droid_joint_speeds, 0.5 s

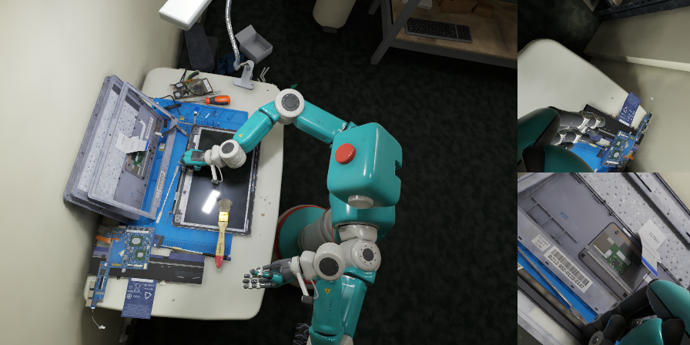R joints 115 27 -106 85 36 -50 92, 553 -52 21, 42 16 -89, 91 -7 42, 0, tips 14 29 53, 11 31 82, 4 28 49, -7 27 44, -15 25 40. L joints 115 73 -45 142 72 -110 -128, 348 234 203, 99 10 10, -7 -27 96, 63, tips 10 8 81, 14 -69 82, 3 -70 83, -8 -70 80, -19 -69 68. Torso joints 72. Camera 409 274 862, -8 -38 -92, -99 -10 12

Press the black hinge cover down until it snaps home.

[-0.03, 0.00, 0.00, -0.02, -0.02, 0.01, 0.01, 1.00, 0.000, 0.000, 0.000, 0.000, 0.000, 0.000, 0.000, 0.000, 0.000, 0.000, 0.000, 0.000, 0.000, 0.000, 0.000, 0.00, -0.01, -0.01, -0.01, -0.01, 0.00, 0.00, 0.00, 0.000, 0.000, 0.000, 0.000, 0.000, 0.000, 0.000, 0.000, 0.000, 0.000, 0.000, 0.000, 0.000, 0.000, 0.000, 0.000]
